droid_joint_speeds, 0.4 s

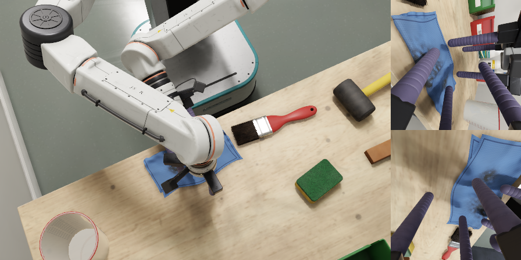R joints 115 37 67 74 77 108 25, 709 -253 940, 0 0 -100, -45 -89 0, 81. L joints 110 -16 73 83 -100 -106 54, 637 -256 957, 92 5 -39, 39 2 92, 82. Torso joints 603. Camera 981 -335 1958, -35 10 -93, 42 91 -5

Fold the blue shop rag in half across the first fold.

[-0.09, 0.02, 0.01, 0.03, -0.01, -0.10, 0.06, 0.30, -0.05, -0.04, -0.09, -0.03, -0.05, 0.06, 0.04, 0.29, 0.000]
